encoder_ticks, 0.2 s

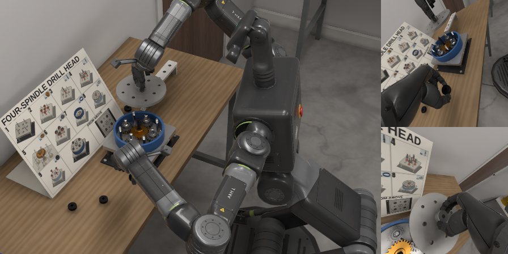R joints 142 7 -111 95 -73 102 -45, 461 -43 195, 0 0 -100, 50 -87 0, 26, tips 16 27 124, 24 68 125, 6 69 125, -10 43 56, -22 42 51. L joints 117 84 -94 122 113 -66 -23, 391 281 111, 0 0 -100, -50 86 0, 12, tips 13 -28 124, 15 -65 125, 7 -45 63, -10 -43 56, -22 -42 50. Torso joints 183. Camera -45 1357 1391, 17 -71 -68, -97 -23 0
3667,2127,783,3132,1214,3209,1537,26,16,27,124,24,68,125,6,69,125,-10,43,56,-22,42,51,3382,3009,975,3441,3328,1298,1789,12,13,-28,124,15,-65,125,7,-45,63,-10,-43,56,-22,-42,50,183

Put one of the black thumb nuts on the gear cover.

3666,2077,800,3091,1235,3220,1555,12,20,63,108,21,48,118,6,53,118,-11,42,56,-21,41,52,3384,3010,977,3442,3329,1296,1790,0,15,-38,122,16,-56,123,7,-45,63,-10,-43,56,-21,-41,51,183
